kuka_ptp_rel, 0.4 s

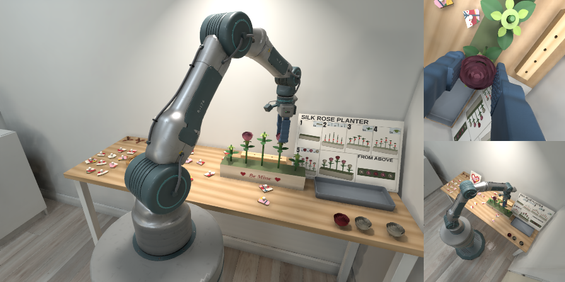R joints 30 32 86 0 62 48, 553 -296 216, 0 0 -100, 98 21 0, 43. Torso joints 156. Base. Camera -375 -263 600, 87 26 -41, 27 -96 -2

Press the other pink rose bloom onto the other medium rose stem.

PTP_REL {A1 -0.02, A2 0.04, A3 -0.08, A4 0.00, A5 0.05, A6 0.02}
GRIP(33.4)
